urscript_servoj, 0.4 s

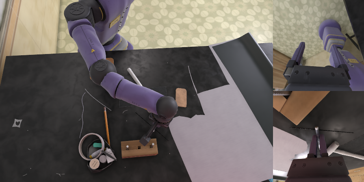R joints 105 33 -86 47 87 -94 -87, 518 -240 21, 0 -1 -100, -98 -20 0, 6. L joints 8 127 30 103 131 -99 29, 320 259 200, 0 0 -100, 0 -100 0, 68. Torso joints 149. Camera 548 -450 728, -22 34 -92, 77 64 5
servoj([1.8394, 0.5701, -1.5038, 0.8270, 1.5264, -1.6487, -1.5191]) # right
rq_move(233) # right
servoj([0.1313, 2.2213, 0.5194, 1.7998, 2.2943, -1.7280, 0.5010]) # left
rq_move(0) # left
set_torso([0.149])

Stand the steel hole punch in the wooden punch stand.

servoj([1.9136, 0.5945, -1.5377, 0.9099, 1.5284, -1.6837, -1.4806]) # right
rq_move(235) # right
